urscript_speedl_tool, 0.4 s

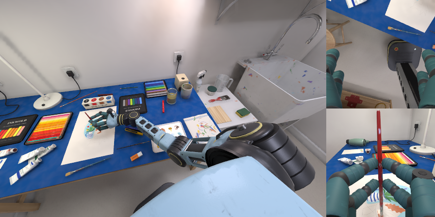R -376 495 338, -100 0 -8, -8 0 100, 3, tips 19 -10 131, 19 9 130, -19 10 131, -19 -10 131. L -502 209 78, 0 100 0, 83 0 56, 112, tips 19 66 131, 19 -66 131, -19 -66 131, -19 66 131. Base. Head -34 49. Camera 613, 0 75 66, 100 0 0

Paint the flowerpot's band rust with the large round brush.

speedl(in_tool([0.002, 0.003, -0.002, 0.00, 0.00, 0.00]), a=5) # right
rq_move(255) # right
set_thumb([0.000, 0.000, 0.000]) # right
set_index([0.000, 0.000, 0.000]) # right
set_middle([0.000, 0.000, 0.000]) # right
set_ring([0.000, 0.000, 0.000]) # right
speedl(in_tool([0.000, 0.000, 0.000, 0.00, 0.00, 0.00]), a=5) # left
rq_move(0) # left
set_thumb([0.000, 0.000, 0.000]) # left
set_index([0.000, 0.000, 0.000]) # left
set_middle([0.000, 0.000, 0.000]) # left
set_ring([0.000, 0.000, 0.000]) # left
set_base([0.000, 0.000, 0.000])
set_head([0.00, 0.00])
